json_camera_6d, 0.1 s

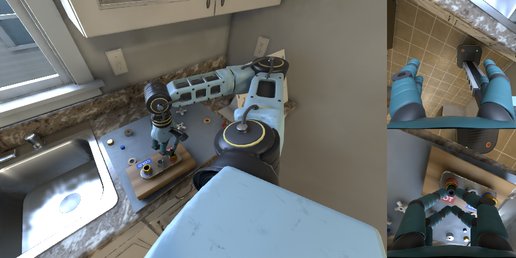R -95 70 554, -1 68 73, -55 61 -58, 12, tips 19 -14 130, 19 14 130, -19 6 128, -19 -6 128. L -412 330 17, 0 68 73, 45 -65 61, 112, tips 19 66 131, 19 -66 131, -19 -66 131, -19 66 131. Base. Head -63 47. Camera 567, 0 -68 -73
{"right": {"position": [-0.095, 0.070, 0.554], "rotation": [0.838, 0.401, -0.370, -0.546, 0.608, -0.576], "gripper": 0.012, "thumb": [0.019, -0.014, 0.130], "index": [0.019, 0.014, 0.130], "middle": [-0.019, 0.006, 0.128], "ring": [-0.019, -0.006, 0.128]}, "left": {"position": [-0.412, 0.330, 0.017], "rotation": [-0.891, -0.332, 0.311, 0.455, -0.652, 0.606], "gripper": 0.112, "thumb": [0.019, 0.066, 0.131], "index": [0.019, -0.066, 0.131], "middle": [-0.019, -0.066, 0.131], "ring": [-0.019, 0.066, 0.131]}, "base": [0.000, 0.000, 0.000], "head": [-1.099, 0.821]}

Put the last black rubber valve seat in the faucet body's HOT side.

{"right": {"position": [-0.095, 0.072, 0.557], "rotation": [0.838, 0.401, -0.370, -0.546, 0.609, -0.576], "gripper": 0.000, "thumb": [0.019, -0.006, 0.127], "index": [0.019, 0.000, 0.125], "middle": [-0.019, 0.000, 0.125], "ring": [-0.019, 0.000, 0.125]}, "left": {"position": [-0.411, 0.330, 0.017], "rotation": [-0.891, -0.333, 0.310, 0.455, -0.652, 0.607], "gripper": 0.112, "thumb": [0.019, 0.066, 0.131], "index": [0.019, -0.066, 0.131], "middle": [-0.019, -0.066, 0.131], "ring": [-0.019, 0.066, 0.131]}, "base": [0.000, 0.000, 0.000], "head": [-1.098, 0.821]}
